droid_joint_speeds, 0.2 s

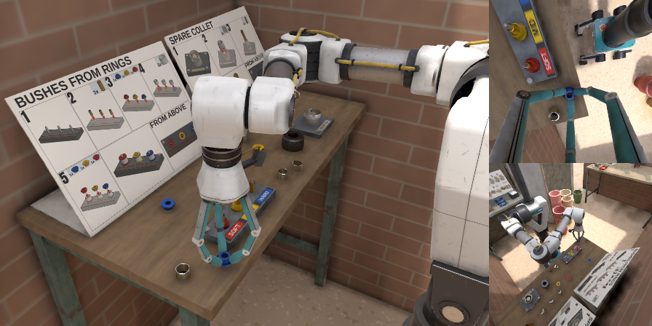R joints 91 -2 -85 116 88 -97 -24, 361 202 36, 0 0 -100, -78 63 0, 18, tips 0 -18 199, 12 7 200, -12 8 200. Torso joints 283. Base. Camera 16 610 573, 50 -68 -54, -80 -60 0

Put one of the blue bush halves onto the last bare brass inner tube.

[0.13, -0.01, 0.20, -0.03, 0.20, -0.11, 0.11, 0.98, 0.000, 0.000, 0.000, 0.000, 0.000, 0.000, 0.000, 0.000, 0.000, 0.000, 0.000, 0.000, 0.00]
